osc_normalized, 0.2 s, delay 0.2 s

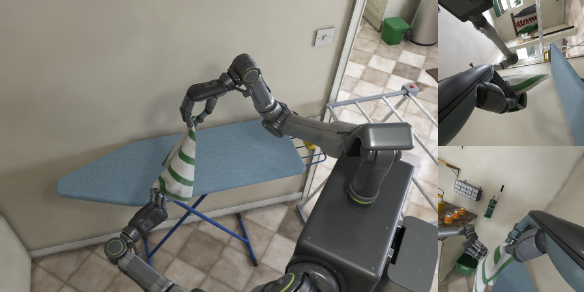R 621 -143 1383, 15 43 -89, 69 60 40, 0, tips 18 51 146, 25 67 149, 5 65 148, -15 61 144, -33 64 129. L 685 11 1099, 48 -86 -19, 75 51 -43, 0, tips 17 -49 148, 27 -61 150, 4 -58 150, -15 -57 145, -32 -60 130. Camera 75 652 2313, 33 -59 -74, -87 -50 1

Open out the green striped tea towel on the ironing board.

[-0.165, -0.177, -0.083, 0.014, 0.018, -0.012, 1.00, 0.000, 0.000, 0.000, 0.000, 0.000, 0.000, 0.000, 0.000, 0.000, 0.000, 0.000, 0.000, 0.000, 0.000, 0.000, 0.076, -0.049, 0.183, -0.017, 0.136, -0.100, 1.00, 0.000, 0.000, 0.000, 0.000, 0.000, 0.000, 0.000, 0.000, 0.000, 0.000, 0.000, 0.000, 0.000, 0.000, 0.000]
